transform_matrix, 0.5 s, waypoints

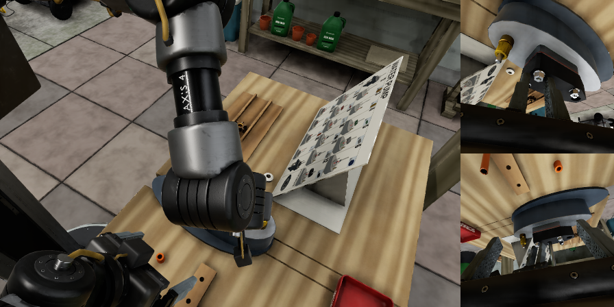R 466 -7 992, 17 56 -81, -96 29 0, 110. L 544 161 947, -9 46 -88, -98 -20 0, 22. Base. Camera 602 -128 1468, -18 61 -77, 94 34 5
right matrix: -0.236 -0.956 0.174 0.466 -0.773 0.293 0.562 -0.007 -0.589 -0.002 -0.808 0.992; gripper: 0.110
left matrix: 0.177 -0.980 -0.090 0.544 -0.865 -0.198 0.460 0.161 -0.469 -0.004 -0.883 0.947; gripper: 0.022
base: 0.000 0.000 0.000

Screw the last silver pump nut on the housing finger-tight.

right matrix: -0.236 -0.956 0.174 0.466 -0.773 0.293 0.563 -0.007 -0.589 -0.002 -0.808 0.992
left matrix: 0.652 -0.675 -0.345 0.544 -0.596 -0.738 0.318 0.161 -0.469 -0.002 -0.883 0.946
